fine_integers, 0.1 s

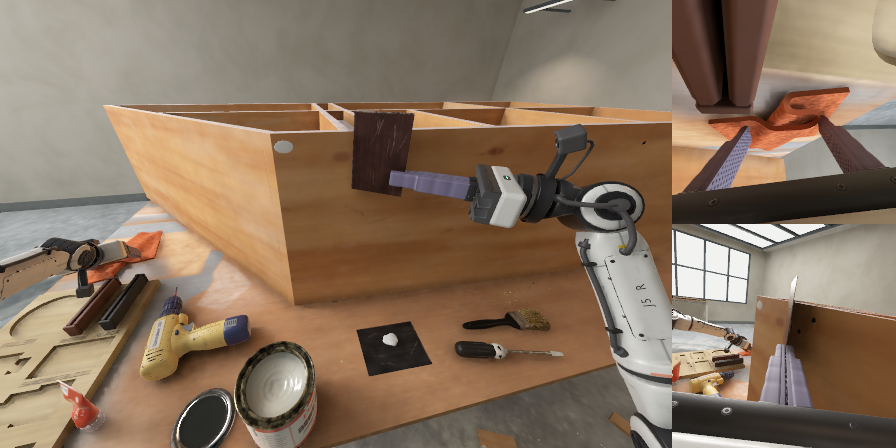R 530 -107 1260, 42 91 1, 91 -42 0, 0. L 699 688 932, 65 44 -62, -56 83 0, 95. Base. Head 0 32. Camera 159 0 1394, 85 0 -52, 0 -100 0
53040,-10652,126016,-15162,-9675,-15278,24,69853,68833,93239,-6587,21574,3141,9539,0,0,0,2,5498

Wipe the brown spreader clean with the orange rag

53716,-12041,125917,-15326,-9529,-15422,0,69921,68823,93175,-6586,21587,3152,9539,6,-6,1,2,5502
